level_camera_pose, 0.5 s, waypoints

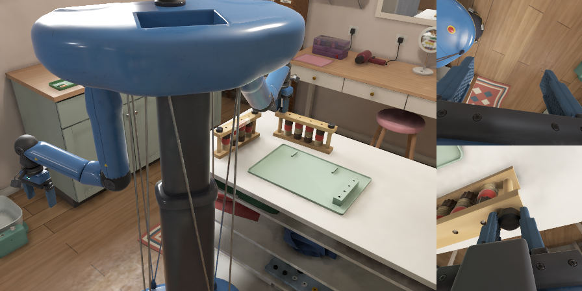R 321 819 1704, 10 99 9, -69 0 73, 31. L -624 904 1103, 0 100 0, -90 0 43, 94. Base. Camera 1768, 1 52 86, 100 -2 0
R580705676510599509431500573031 L344726526500600500410500543094 B500500500

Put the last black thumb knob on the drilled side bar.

R580705676509599509431500573043
